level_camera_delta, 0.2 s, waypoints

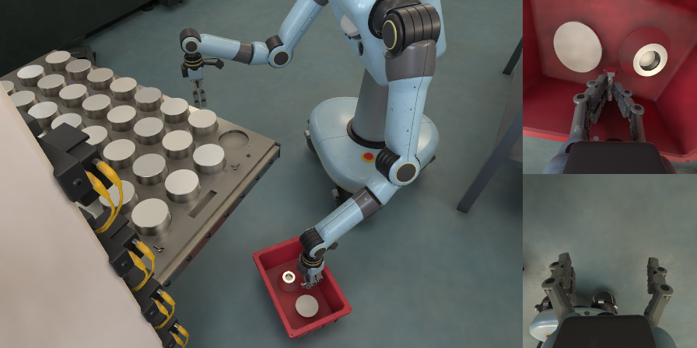R -244 849 1169, 0 100 0, -22 0 97, 104. L 153 1155 561, 3 100 -4, -57 5 82, 9. Camera 1204, 0 74 67, 100 1 0

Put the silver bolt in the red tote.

R500500500 L501517500499500500496
